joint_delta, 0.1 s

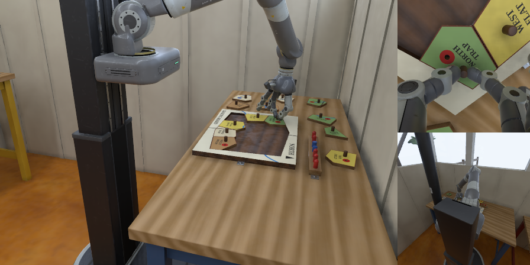R joints -14 64 35 86 -56 54 -84, 528 377 45, -6 0 -100, -69 72 4, 7, tips 0 -16 175, 30 99 175, 0 14 178, -30 100 175. Torso joints 916. Base. Camera 578 -990 517, -27 88 -39, 96 29 1

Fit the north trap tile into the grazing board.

R499501499499500499501493t500510496i500500500m500484493r500500500 B500500500
